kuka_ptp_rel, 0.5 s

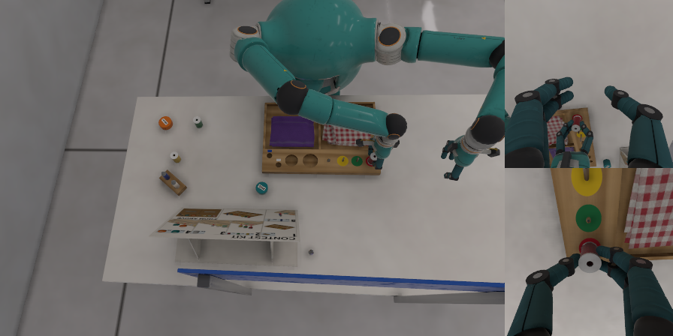R joints 144 7 -99 70 -60 72 86, 403 210 59, 0 0 -100, -100 0 0, 19, tips 0 -18 145, 12 18 146, -12 17 146. L joints 108 100 -64 103 -74 99 22, 470 401 165, 1 1 -100, 99 -17 1, 46, tips 0 32 145, 12 -31 147, -12 -31 147. Torso joints 365. Base. Camera 884 -85 1216, -35 -10 -93, -5 99 -9

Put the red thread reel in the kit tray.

R: PTP_REL {A1 -0.35, A2 -0.21, A3 -0.25, A4 0.00, A5 -0.24, A6 -0.36, A7 0.09}
R: GRIP(12.0)
R: SET_thumb({thumb_x 0.0, thumb_y -13.9, thumb_z 5.6})
R: SET_index({index_x 0.0, index_y 14.7, index_z 5.7})
R: SET_middle({middle_x 0.0, middle_y 8.3, middle_z 2.8})
L: PTP_REL {A1 -0.02, A2 -0.03, A3 -0.01, A4 -0.05, A5 -0.01, A6 -0.01, A7 -0.04}
L: GRIP(45.9)
